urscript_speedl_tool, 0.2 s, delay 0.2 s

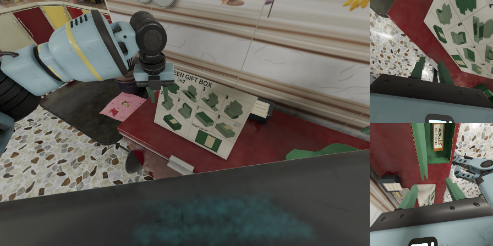R 456 288 163, -23 97 7, -30 0 -95, 70. L -90 332 370, -3 100 6, 100 2 9, 34. Base. Head -8 52. Camera 605, 0 79 61, 100 0 0

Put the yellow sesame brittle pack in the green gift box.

speedl(in_tool([0.000, 0.000, 0.000, 0.00, 0.00, 0.00]), a=5) # right
rq_move(93) # right
speedl(in_tool([0.000, 0.000, 0.000, 0.00, 0.00, 0.00]), a=5) # left
rq_move(176) # left
set_base([0.000, 0.000, 0.59])
set_head([0.00, 0.00])
